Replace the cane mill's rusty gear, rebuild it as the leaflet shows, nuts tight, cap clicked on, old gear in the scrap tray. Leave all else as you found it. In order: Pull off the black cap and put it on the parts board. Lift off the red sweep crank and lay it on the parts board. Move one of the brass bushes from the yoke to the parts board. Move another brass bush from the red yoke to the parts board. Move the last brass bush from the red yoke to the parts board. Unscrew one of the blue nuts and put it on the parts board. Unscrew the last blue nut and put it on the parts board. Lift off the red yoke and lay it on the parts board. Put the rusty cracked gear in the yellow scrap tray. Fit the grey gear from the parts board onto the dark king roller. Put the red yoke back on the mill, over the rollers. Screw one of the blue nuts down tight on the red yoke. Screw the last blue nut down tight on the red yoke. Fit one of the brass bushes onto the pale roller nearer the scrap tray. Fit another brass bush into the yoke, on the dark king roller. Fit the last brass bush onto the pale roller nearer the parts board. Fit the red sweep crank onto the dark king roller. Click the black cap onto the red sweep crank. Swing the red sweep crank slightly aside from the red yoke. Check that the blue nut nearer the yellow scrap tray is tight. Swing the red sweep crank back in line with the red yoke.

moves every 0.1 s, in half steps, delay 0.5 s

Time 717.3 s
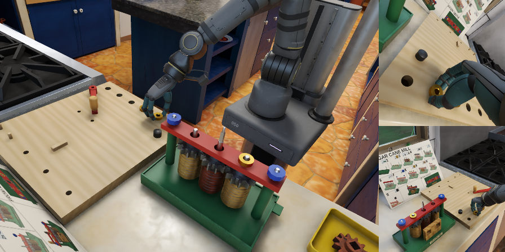C537 R490609401499600500416499446022t513519605i518554605m504554605e571516433

R500498500t500508498
R500494500
R500490500
R498488500
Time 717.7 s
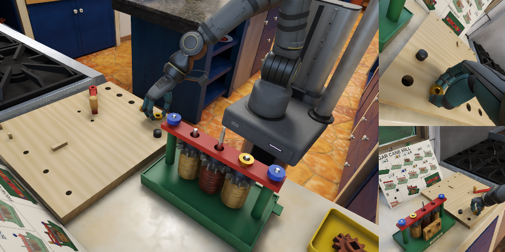C537 R490609401499600500416499446021t513520604i518554605m504554605e571516433

R498486500
R498486500
R500484500
R500486500
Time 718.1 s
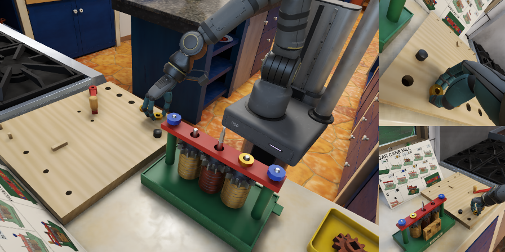C537 R490609401499600500416499446022t513520604i518554605m503554605e571516433

R500486500
R498488500
R498490500
hold
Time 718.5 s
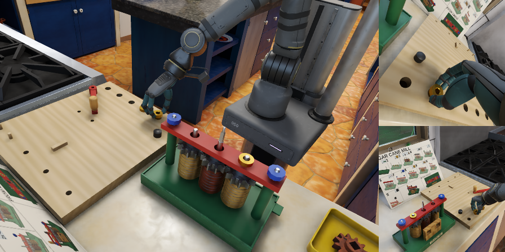C537 R490606401499600500416499446022t512520604i518554605m503554605e572516435

hold
hold
R500496500
R500490500
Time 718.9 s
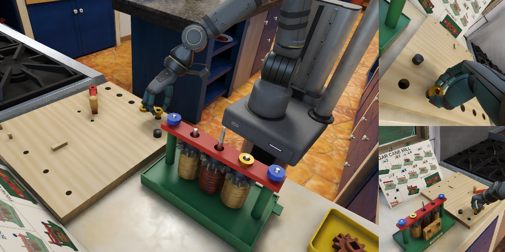C537 R490604401499600500416499446022t512520604i518554605m503554605e573515437

R500482500
R498472500
R498460500
R500448500
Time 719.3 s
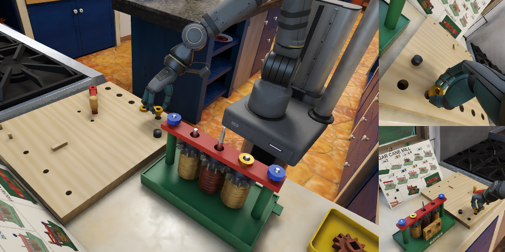C537 R490603401499600500416499446022t512520604i518554605m503554605e573515437

R500438500
R500428502
R498418500e517502535
R498408500500496500500
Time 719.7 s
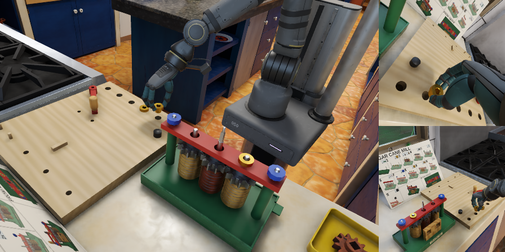C537 R490600401499600500416499446021t512520604i518554605m503554605e574515439

R501404494500492500500
R503404490500488500500t501510498i499493498m500496499
R509410477500486498500t501511498
R517416464500486498500t501512498i499492498
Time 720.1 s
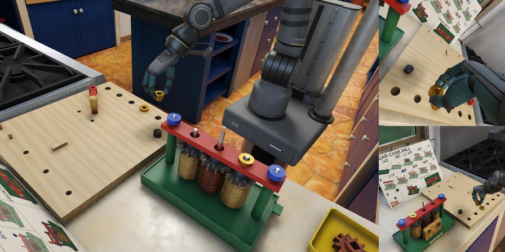C537 R490589401499600500416499446021t512520604i518554605m503554605e578515444

R528428447500486498500
R536442436500486500500
R541460427500484500500
R544474421500484500500
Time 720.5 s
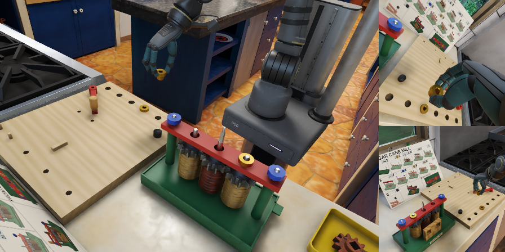C537 R490572400498600500419499442021t512520604i518554605m503554605e580515449

R546486418500484500500
R547494416500484500500t501508498i500494498m500497499
R547498416500486500500
R547498416500486500500
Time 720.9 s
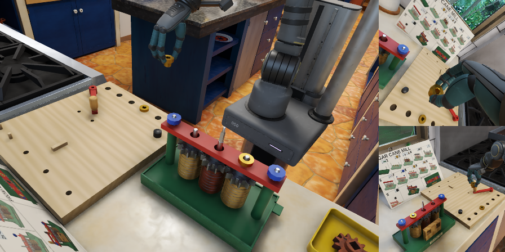C537 R496560391499600500424499435021t512521605i517554606m503554605e581515449

R549498416500486500500
R549498416498484500500
R547500416498484500500
R546500418498486500500
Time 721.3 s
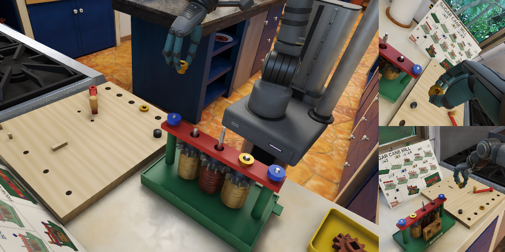C537 R504557377498600501431499428021t512520605i518554606m503554605e580515447

R544500421500490500500
R539500429
R533504438
R528510447
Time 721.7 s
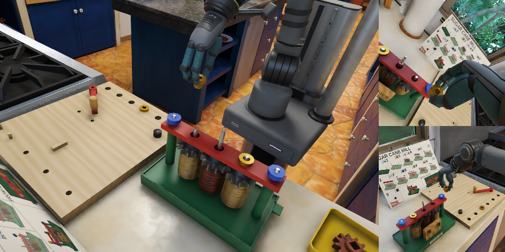C537 R513557362498600500438499422021t513520605i518554605m503554605e579515443

R520516462
R514520474
R506518487
R501514496
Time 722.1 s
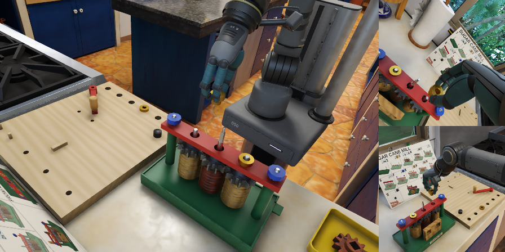C537 R520557349498600501442499419021t513520605i518554605m503554605e578515436

R498508500
hold
hold
hold
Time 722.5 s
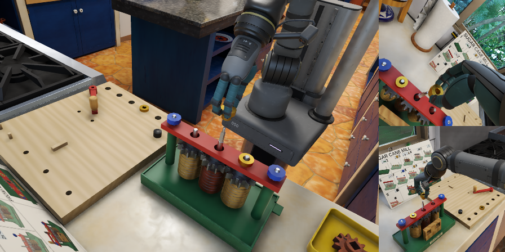C537 R524560342498600500442499419021t513520605i518554605m503554605e577515432

hold
R496502499
R496506497
R496510497
R496510497
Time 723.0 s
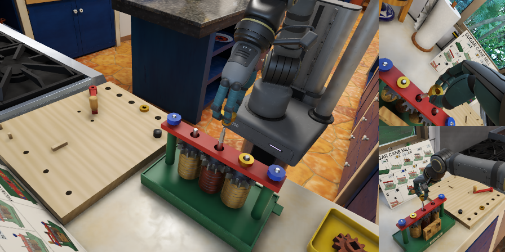C537 R524561341498600500442499419021t513520605i518554605m503554605e577515432

R498510500
R498508500
R498510500
R498510500
R498510500
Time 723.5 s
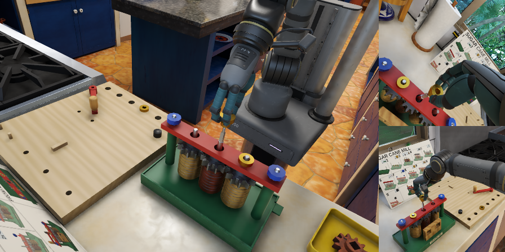C537 R524563341498600500442499419021t513520605i518554605m503554605e577515431

R498510502
R498510502
R498510502
R498510500
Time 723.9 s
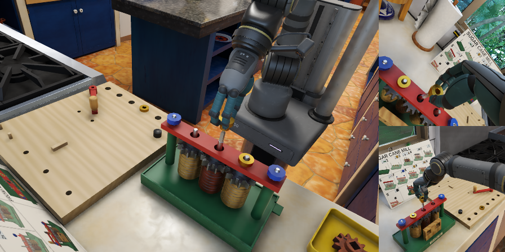C537 R524564341498600500442499419021t513520605i518554605m503554605e577515431

R500510500
R500510500
R500510500
R498510500t500508499m501497499
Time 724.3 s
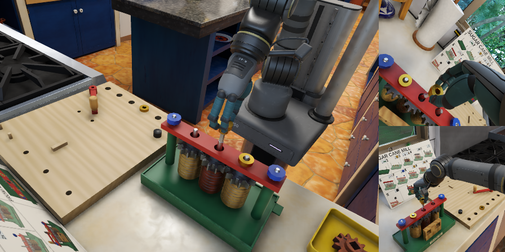C537 R524566341498600500442499419021t513520605i518554605m503554605e577515431

R498510500
R498510502
R498510502
R498510502
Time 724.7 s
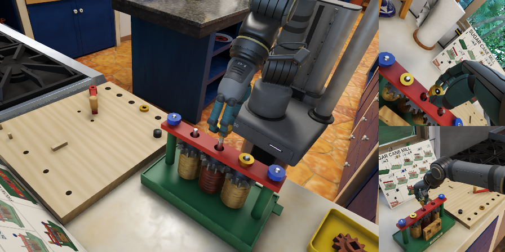C537 R524568341498600500442499419021t513520605i518554605m503554605e577515431

R498510500
R498510500
R500510500
R500510502
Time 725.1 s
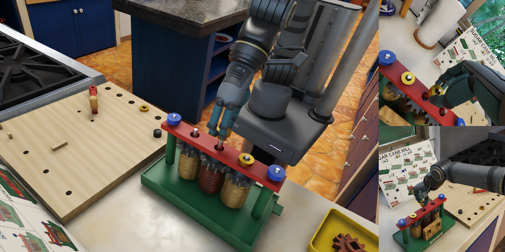C537 R524570341498600500442499419021t512520605i518553605m504554605e577516430

R500510500
R498510500
R498510500
R498510502
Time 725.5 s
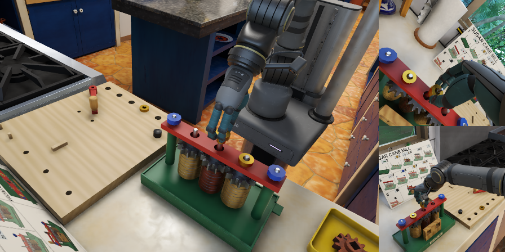C537 R524572341498600500442499419021t512520605i518553605m504554605e577516430

R498510502
R498510500
R498510500
R498510500
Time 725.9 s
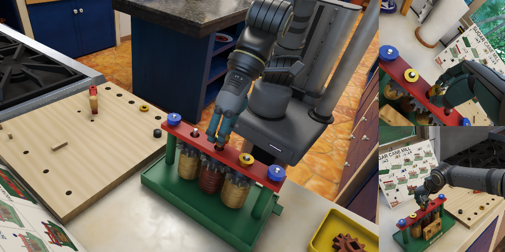C537 R524574341498600500442499419021t512520605i518553605m504554605e577516430

R498510500
R498510500
R500508500
R500508502
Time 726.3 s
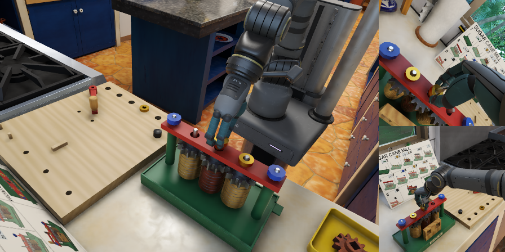C537 R524576341498600500442499419021t512520605i518553605m504554605e577516430

R500508502t501509498i499495499
hold
R498504500
R498500500
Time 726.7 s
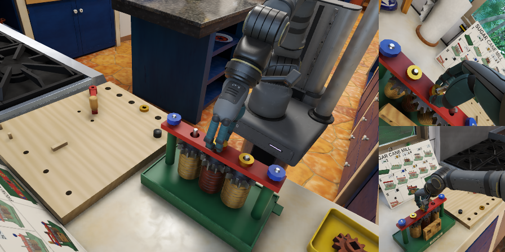C537 R524578341498600500442499419021t512520605i518553605m504554605e576516429

hold
hold
hold
hold
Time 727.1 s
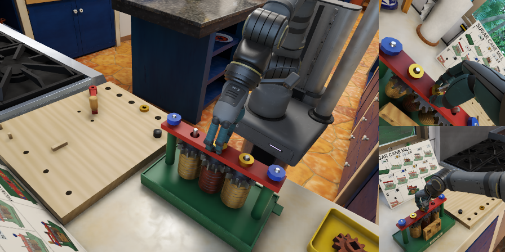C537 R524579341498600500442499419021t512520605i518554606m504554605e576516429

hold
Rt501508498i500496498m500498499
Rt500503500i500498500m500499500
Rt500499500i500501500m500501500
Ri500501500m500501500
Rt500498500i500502500m500502500
Rt500498500i500503500m500503500
Rt500495500i500507500m500506500
Rt500491500i500512500m500511500
